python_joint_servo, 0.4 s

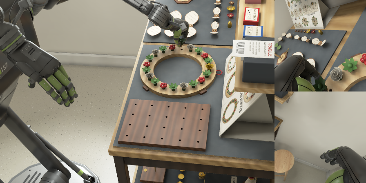R joints 106 45 -51 102 -101 115 -131, 446 -228 499, 0 0 -100, 100 0 0, 96, tips 15 -12 123, 21 106 124, 4 106 125, -13 107 122, -28 104 102. L joints 44 72 -60 88 37 -77 98, 451 576 64, 1 4 -100, -27 -96 -5, 6, tips 15 -32 124, 16 -60 125, 7 -45 62, -10 -43 56, -22 -42 51. Torso joints 451. Base. Camera 1036 -837 1217, -37 63 -68, 90 43 -9
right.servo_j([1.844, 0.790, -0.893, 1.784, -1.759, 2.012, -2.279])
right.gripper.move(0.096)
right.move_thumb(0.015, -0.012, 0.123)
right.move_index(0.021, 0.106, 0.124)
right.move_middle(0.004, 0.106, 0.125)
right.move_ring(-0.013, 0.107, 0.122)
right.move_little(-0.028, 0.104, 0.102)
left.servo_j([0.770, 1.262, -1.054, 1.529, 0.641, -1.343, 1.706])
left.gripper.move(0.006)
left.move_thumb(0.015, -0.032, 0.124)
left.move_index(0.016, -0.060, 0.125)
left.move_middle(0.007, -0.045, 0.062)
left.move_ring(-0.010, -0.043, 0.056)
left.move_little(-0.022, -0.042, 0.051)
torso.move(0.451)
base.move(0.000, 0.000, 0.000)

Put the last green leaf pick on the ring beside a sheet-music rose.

left.servo_j([0.764, 1.250, -1.056, 1.511, 0.633, -1.331, 1.708])
left.gripper.move(0.000)
left.move_thumb(0.016, -0.040, 0.122)
left.move_index(0.017, -0.053, 0.123)
left.move_middle(0.007, -0.045, 0.063)
